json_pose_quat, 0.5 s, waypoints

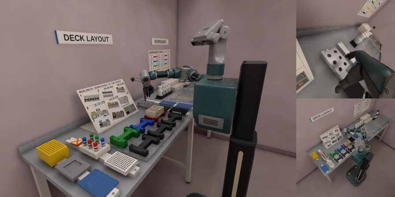R 608 -251 108, 0 1 -100, 35 -94 -1, 96, tips 15 -12 123, 24 106 124, 7 106 125, -10 40 66, -22 39 59. Base. Camera -82 761 489, 53 -79 -30, -84 -55 -4
{"arm": {"position": [0.608, -0.251, 0.108], "rotation": [0.004, -0.985, -0.175, 0.001], "gripper": 0.096, "thumb": [0.015, -0.012, 0.123], "index": [0.024, 0.106, 0.124], "middle": [0.007, 0.106, 0.125], "ring": [-0.010, 0.040, 0.066], "little": [-0.022, 0.039, 0.059]}, "base": [0.000, 0.000, 0.000]}

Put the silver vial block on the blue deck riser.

{"arm": {"position": [0.651, -0.288, 0.091], "rotation": [0.001, -1.000, -0.006, -0.001], "index": [0.024, 0.105, 0.124], "middle": [0.007, 0.107, 0.125], "little": [-0.021, 0.039, 0.059]}, "base": [0.000, 0.001, 0.000]}
